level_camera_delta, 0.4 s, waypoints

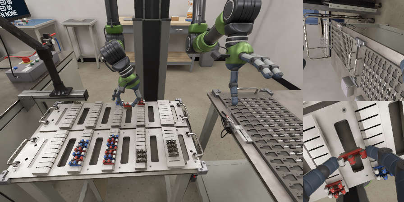R -105 419 535, -14 99 -1, -97 -14 18, 59, tips 0 -28 145, 12 24 150, -12 74 147. L 272 209 335, 6 47 -88, -3 88 47, 126, tips 0 75 145, 12 -74 147, -12 -74 147. Base. Camera 512, 1 61 80, 100 -2 0

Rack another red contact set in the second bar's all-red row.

R554508555501500498496t500502500i500497499m500500500 L500500500i500500500m500500500 B500500500
